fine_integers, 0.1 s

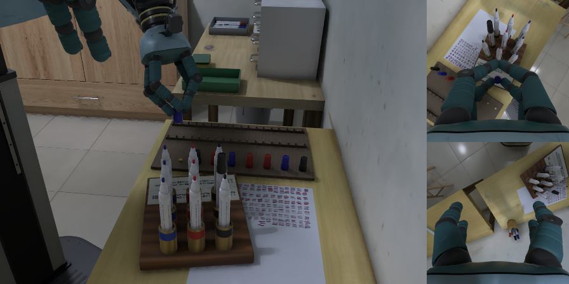R 536 -220 1137, 0 0 -100, 0 100 0, 112, tips 19 -66 131, 19 66 131, -19 66 131, -19 -66 131. L 441 95 953, 50 -31 -81, -52 -85 0, 0, tips 19 6 130, 19 -5 131, -19 -13 131, -19 12 131. Base. Camera 822 -383 1241, -47 72 -51, 84 55 0
53628,-22047,113732,2,-31402,31,11170,1857,-6585,13115,1857,6570,13121,-1857,6570,13121,-1857,-6570,13121,44093,9465,95263,27336,-7653,8801,0,1860,615,13025,1857,-539,13064,-1857,-1278,13111,-1857,1202,13110,0,0,0

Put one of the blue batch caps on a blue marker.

53599,-22123,113733,12,-31406,6,11170,1857,-6583,13117,1857,6567,13123,-1857,6567,13123,-1857,-6567,13123,45794,4145,96601,27865,-6505,8954,0,1860,-15,12726,1857,499,12577,-1857,-164,12616,-1857,50,12643,-6,-4,1
